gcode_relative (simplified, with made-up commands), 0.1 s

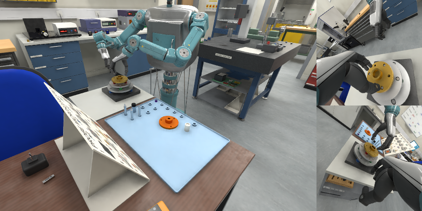R 461 -260 114, 0 1 -100, 53 85 0, 30, tips 16 16 107, 16 78 108, 6 44 74. L 523 -64 142, 1 1 -100, -51 86 0, 55, tips 15 -12 125, 24 -81 125, 6 -81 125. Base. Camera 1172 682 514, -70 -48 -53, -58 81 3

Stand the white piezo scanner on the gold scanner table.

T1 G91 G1 X0.0 Y0.0 Z0.0 A0.0 B0.0 C0.0 S29.8
T2 G91 G1 X1.8 Y9.7 Z1.8 A0.0 B0.0 C0.0 S45.2
T2 M100 (thumb) 0.0 -1.0 0.0
T2 M100 (index) 0.0 1.0 0.0
T2 M100 (middle) 0.0 1.0 0.0
